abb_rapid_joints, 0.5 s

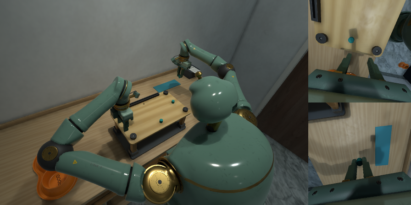R joints 125 41 -102 59 -120 123 -122, 628 -363 188, -1 0 -100, 99 12 -1, 16. L joints 118 48 -75 121 -120 136 -64, 421 195 206, 1 1 -100, -100 0 -1, 48. Torso joints 207. Base. Camera -14 386 772, 57 -48 -67, -58 -81 8
T_ROB_R: MoveAbsJ [124.7,40.7,-102.3,59.1,-119.7,123.1,-121.6], vmax, fine, tool0;
T_ROB_R: g_MoveTo 16.5;
T_ROB_L: MoveAbsJ [117.7,47.8,-75.0,120.6,-120.4,135.8,-63.8], vmax, fine, tool0;
T_ROB_L: g_MoveTo 47.6;
Set_torso [206.9];
Set_base [0.0,0.0,0.0];

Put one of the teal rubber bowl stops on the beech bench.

T_ROB_R: MoveAbsJ [111.5,44.9,-98.4,60.4,-118.9,109.0,-110.0], vmax, fine, tool0;
T_ROB_R: g_MoveTo 0.2;
T_ROB_L: MoveAbsJ [114.8,26.4,-71.4,117.8,-119.8,133.9,-43.7], vmax, fine, tool0;
T_ROB_L: g_MoveTo 42.6;
